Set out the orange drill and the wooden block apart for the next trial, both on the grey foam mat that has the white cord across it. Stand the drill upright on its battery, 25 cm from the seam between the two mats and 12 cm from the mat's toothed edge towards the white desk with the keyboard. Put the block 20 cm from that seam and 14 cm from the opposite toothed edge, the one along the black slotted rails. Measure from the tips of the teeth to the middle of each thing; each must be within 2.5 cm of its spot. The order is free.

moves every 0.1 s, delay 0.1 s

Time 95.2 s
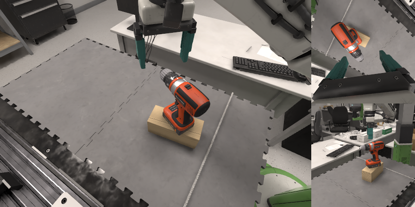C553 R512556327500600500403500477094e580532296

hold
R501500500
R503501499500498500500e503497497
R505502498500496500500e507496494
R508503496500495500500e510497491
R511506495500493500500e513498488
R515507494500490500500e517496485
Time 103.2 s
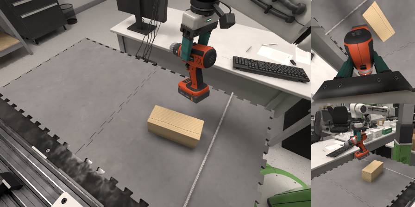C553 R537571356500600500418500442056e587527291

R506496524e490494512
R506496523e490495512
R506497523e489495514
R506498524e489496514
R506502524e489497514
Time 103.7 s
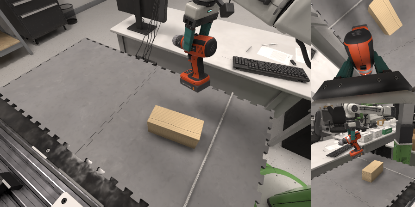C553 R541571370500600500418500442056e580525298

R506505523e488501514
R505509520e489502513
R504513517499500500500e491505509
R503517511e493507506
R502519507e494510504
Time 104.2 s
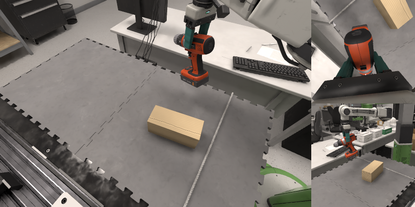C553 R543578380500600500418500442056e575528304

R501520503e496510501
R501519502e497511500
R500516500e498510499
R500514500e499506499
R500512500e499506499
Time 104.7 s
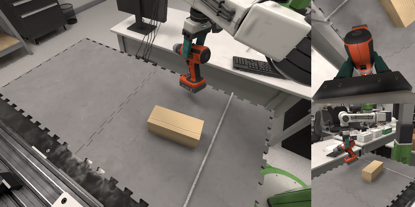C553 R543588381500600500418500442056e573533304

R501510500e499506499
R501508500e499506499
R501507499e500502499
R501505500e500501499
R501503500e500501499
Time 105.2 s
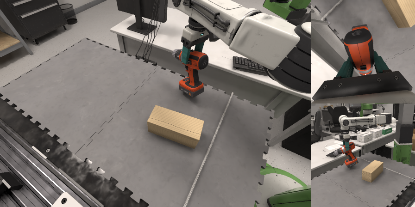C553 R543594381500600500418500442056e573536304

R500501500e499501501
R500500499e500502499
hold
hold
R500497500
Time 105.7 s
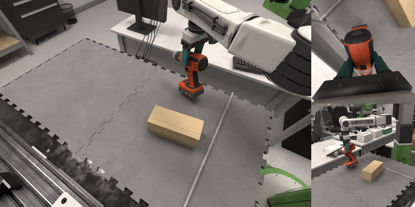C553 R543596381500600500418500442056e572538304

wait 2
R501498500
R501499500
R501500500
R500500500
R500500500e500498500
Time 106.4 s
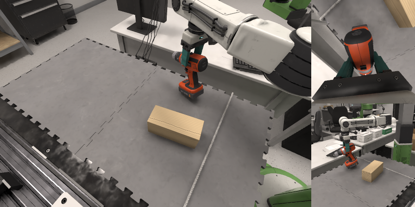C553 R543597381500600500418500442056e572539304

R500499500e500498500
Re500498500
R501498500
R501499500
hold
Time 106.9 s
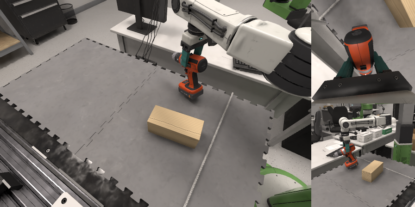C553 R543598381500600500418500442056e572539304

R500499499
R500499499
R500499500
R500498500
R500498500
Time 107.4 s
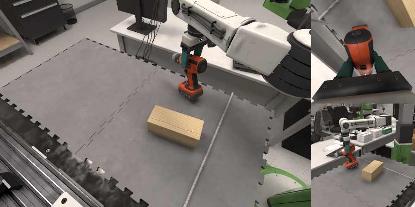C553 R543599381500600500418500442056e572539304

R500498500
R500499500
R500497500
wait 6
R501498499
R501499499
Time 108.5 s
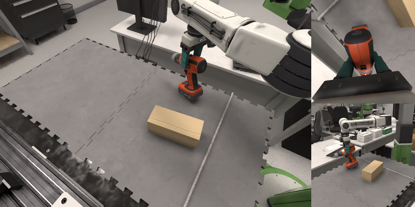C553 R543599381500600500418500442056e572539304

R502499498
R502499497
R503500496
R503500496
R504500495
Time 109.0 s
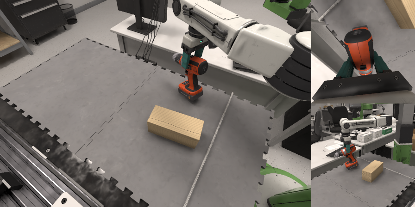C553 R544600380500600500418500442056e573540303

R504500495
R503500495
R503500495
R503500495
R503502495
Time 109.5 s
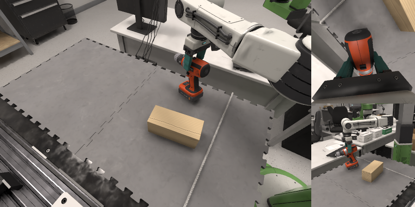C553 R546600377500600500418500442056e575540300

R503503495
R503503495
R503502495
R503502495
R503502496
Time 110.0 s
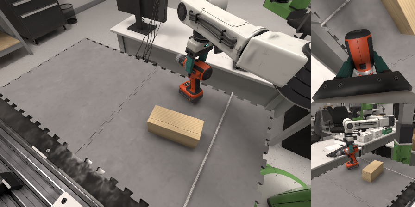C553 R548601375500600500418500442056e576541298

R503502496
R503501496
R503501496
R503501496
R503502495
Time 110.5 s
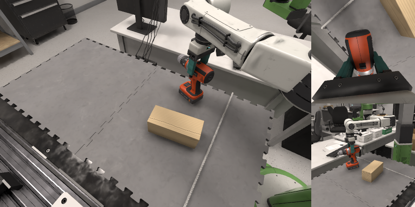C553 R549602372500600500418500442056e578542296

R503502495
R502502496
R502501496
R502501496
R502501497e503496497
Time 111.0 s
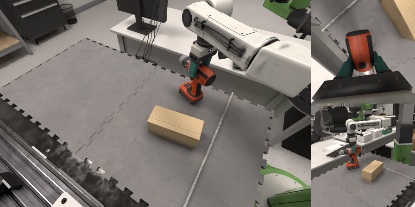C553 R551603370500600500418500442056e580542293

R502501497
hold
hold
R500499500500500500500
hold
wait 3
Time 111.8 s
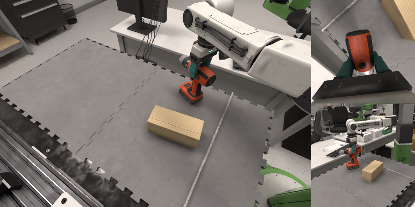C553 R551603370500600500418500442056e581542293

R500499500
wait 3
R501499499500500500538
hold
hold
R500500500
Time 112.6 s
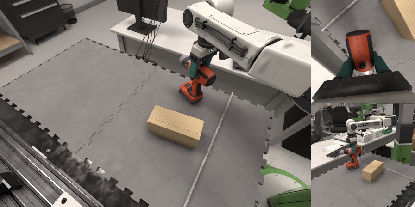C553 R551603370500600500418500442056e581542293

hold
hold
hold
hold
hold
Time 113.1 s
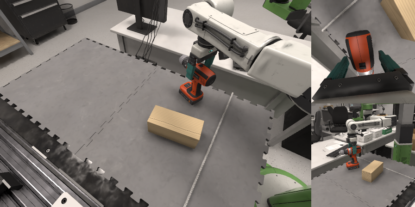C553 R551603370500600500418500442094e581542293

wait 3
R501499499
R501497498
R501492498
R500486499
R500480501
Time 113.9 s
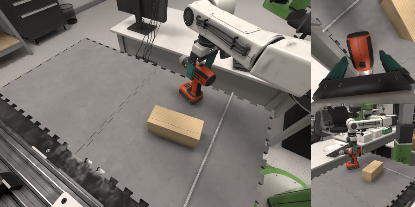C553 R551601369500600500418500442094e581541292

R500477501
R501475501
R501476500e502483502
R501479500
R500483499
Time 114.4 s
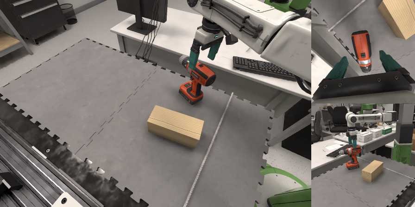C553 R551588370500600500418500442094e582534293

R500488500
R500492500
hold
hold
hold
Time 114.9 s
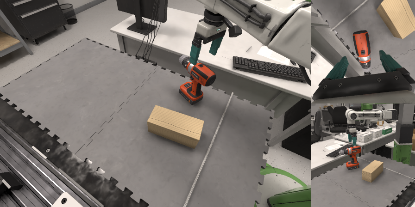C553 R551584369500600500418500442094e583531293

R500500498500499500500
R499500496
R497499494500498500500
R495498491500497500500
R493498487500495500500
R492498484500494500500
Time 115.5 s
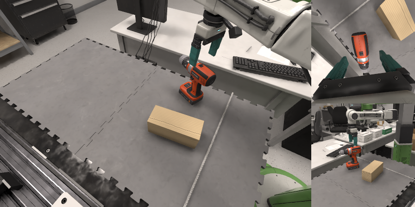C553 R550584367500600500420500440094e584531292

R490498481500494500500
R488498478500493500500
R486498475500491500500e512496491
R485497473499490500500e512496491
R484498471499490501500e511500491
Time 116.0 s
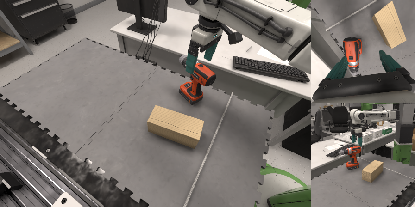C553 R544583355500600500430500429094e590531286

R484501471500490501500e510501492
R485504471500490500500
R486507472500491500500
R486511473500491500500
R486514474500491500500
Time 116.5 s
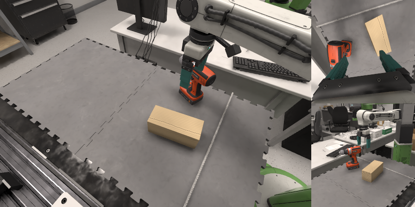C553 R536585340500600500443500418094e595534282

R487516475500491500500
R488517476500492500500
R488519477499492501500e504508496
R489522479499493501500e504509496
R491525482500494500500e502512497
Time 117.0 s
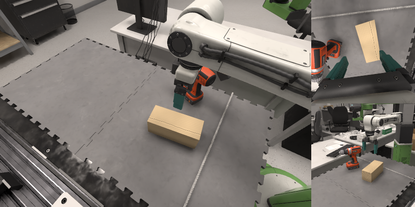C553 R529594327500600500457500410094e597539280

R494527487500496500500
R497527492500498500500
R500526496500499500500
R500522498
R500518500
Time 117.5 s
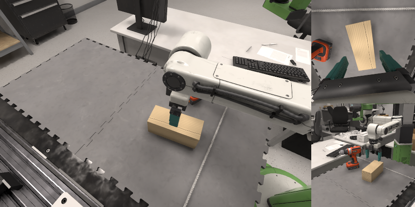C553 R527608322500600500462500408094e597547279

R499515501
R500513501
R500508500
R500505499e500499499
hold
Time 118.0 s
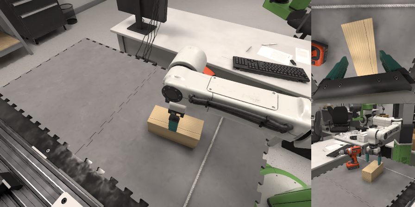C553 R526615322500600500462500408094e597550279

R500500500
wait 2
R500500500
R500501500
R500503500
R500505500
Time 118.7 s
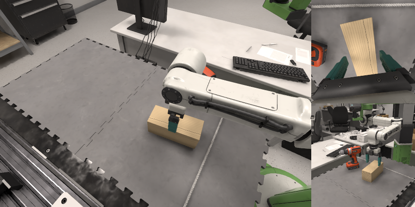C553 R526615322500600500462500408094e596550279

R500506500
R500505500
R500505500
R499505500
R499506500
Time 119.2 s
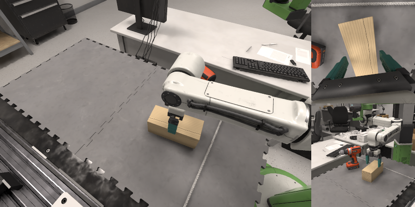C553 R526618322500600500462500408094e596552279

R500505500
R500505500
R500505500
R500506500
R500506500
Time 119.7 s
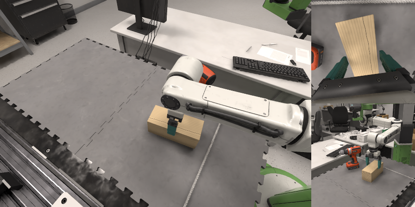C553 R526622322500600500462500408094e596554280

R500506500
R500506500
R500505500
R500505500
R500506500
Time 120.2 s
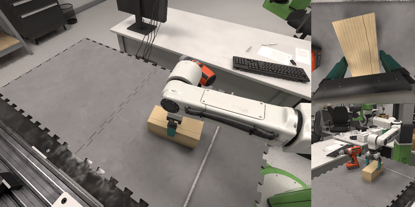C553 R526625322500600500462500408094e596556280

R500506500
R500505500
R500505500
R500506500
R501506500
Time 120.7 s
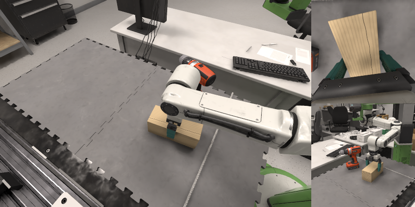C553 R526628322500600500462500408094e596558280

R501505501
R500505501
R499505501
R500505500e500499500
R500506500
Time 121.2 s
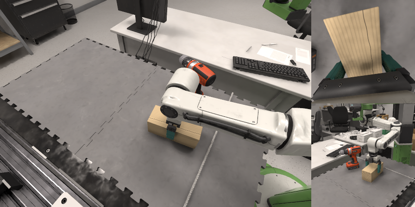C553 R526631322500600500462500408094e596559280

R500506500
R499506501
R499504500
R500503500
R500502500500499500500
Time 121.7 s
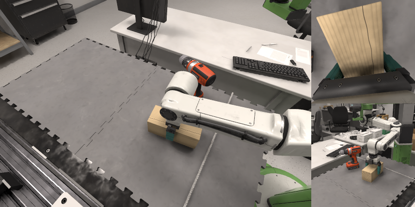C553 R525634322500600500462500408094e595560281

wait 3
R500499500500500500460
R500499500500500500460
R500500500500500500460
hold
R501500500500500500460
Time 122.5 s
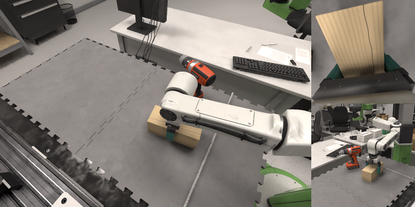C553 R525634323500600500462500407089e595561281

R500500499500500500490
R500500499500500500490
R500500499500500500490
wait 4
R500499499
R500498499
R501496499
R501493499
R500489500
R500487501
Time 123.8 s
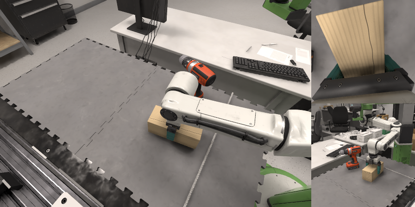C553 R526633322500600500462500407089e596560281

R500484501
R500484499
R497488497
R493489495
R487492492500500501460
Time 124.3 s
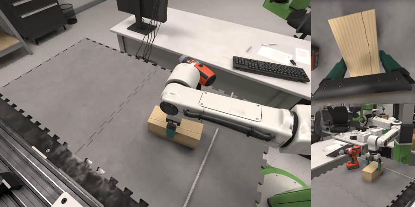C553 R524625321500600500462500407094e595557281

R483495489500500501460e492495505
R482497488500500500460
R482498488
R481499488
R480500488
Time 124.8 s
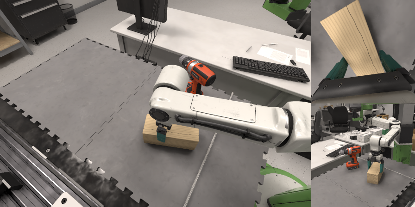C553 R516624316500600500462500407094e592555283

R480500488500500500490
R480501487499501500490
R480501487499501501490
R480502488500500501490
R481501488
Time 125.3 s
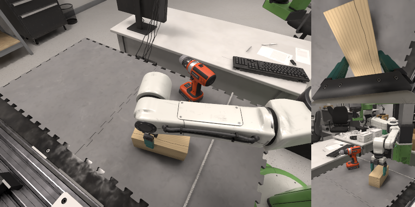C553 R504624309500600500462500407088e584557289

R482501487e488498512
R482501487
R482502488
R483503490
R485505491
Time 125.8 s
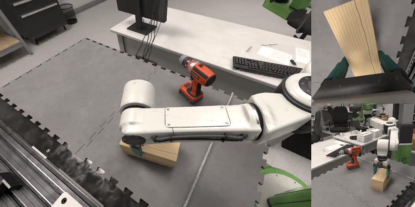C553 R496624304500600500462500407088e579557295

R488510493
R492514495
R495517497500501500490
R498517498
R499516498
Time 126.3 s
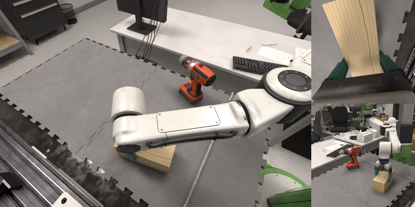C553 R492626301500600501463501407086e573559302

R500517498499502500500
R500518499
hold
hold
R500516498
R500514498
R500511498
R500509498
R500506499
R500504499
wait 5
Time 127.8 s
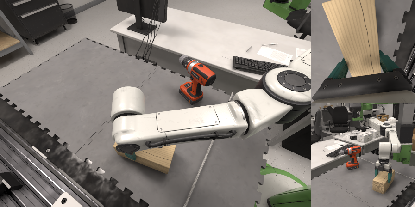C553 R491626301500600501463500407085e573559302

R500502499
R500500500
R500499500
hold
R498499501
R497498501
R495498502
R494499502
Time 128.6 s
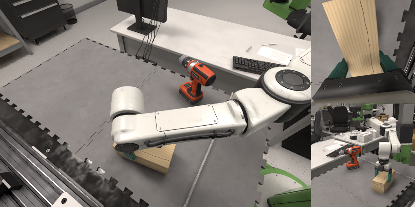C553 R491626301500600500462500407085e573559303

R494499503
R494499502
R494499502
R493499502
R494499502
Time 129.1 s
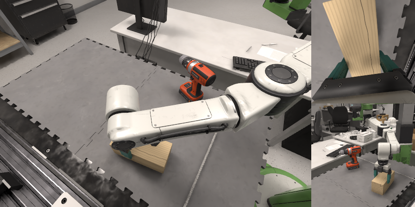C553 R488626302500600500462500408085e570559307

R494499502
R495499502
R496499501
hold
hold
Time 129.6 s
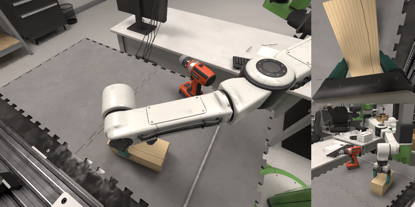C553 R485626303500600500462500408085e567559312

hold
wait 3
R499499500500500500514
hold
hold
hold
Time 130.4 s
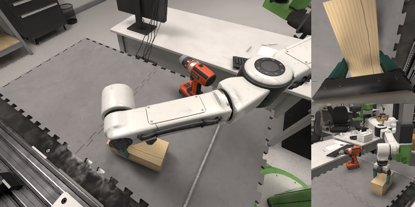C553 R485626303500600500462500407085e567559313

hold
hold
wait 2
R501498500
R501496500
R501493499
